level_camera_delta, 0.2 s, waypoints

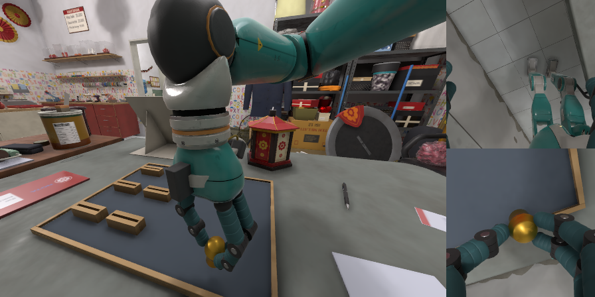R -14 193 149, 5 100 -2, 83 -6 -55, 22, tips 0 -19 145, 12 20 146, -12 19 146. L -396 -61 -38, 0 100 0, 70 0 72, 126, tips 0 75 145, 12 -74 147, -12 -74 147. Base. Head -46 20. Camera 271, 0 34 94, 100 0 0

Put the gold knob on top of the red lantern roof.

R501446500498500495485t500507498i500493498m500495498 L500500500 B500500500
